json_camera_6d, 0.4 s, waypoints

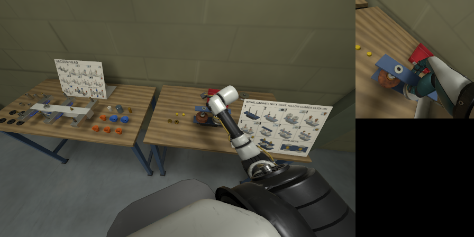R 219 -58 757, 0 64 77, 13 -76 63, 35, tips 16 21 124, 24 70 126, 6 71 125, -10 42 56, -22 42 51. Base. Head -22 50. Camera 692, 0 -64 -77
{"arm": {"position": [0.219, -0.058, 0.757], "rotation": [-0.992, -0.099, 0.083, 0.129, -0.763, 0.634], "gripper": 0.035, "thumb": [0.016, 0.021, 0.124], "index": [0.024, 0.070, 0.126], "middle": [0.006, 0.071, 0.125], "ring": [-0.010, 0.042, 0.056], "little": [-0.022, 0.042, 0.051]}, "base": [0.000, 0.000, 0.000], "head": [-0.384, 0.872]}

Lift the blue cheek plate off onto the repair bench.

{"arm": {"position": [0.219, -0.062, 0.751], "rotation": [-0.992, -0.099, 0.083, 0.129, -0.762, 0.634], "gripper": 0.020, "thumb": [0.018, 0.042, 0.119], "index": [0.022, 0.059, 0.123], "middle": [0.006, 0.062, 0.122], "ring": [-0.011, 0.043, 0.056], "little": [-0.021, 0.041, 0.052]}, "base": [0.000, 0.000, 0.000], "head": [-0.384, 0.872]}
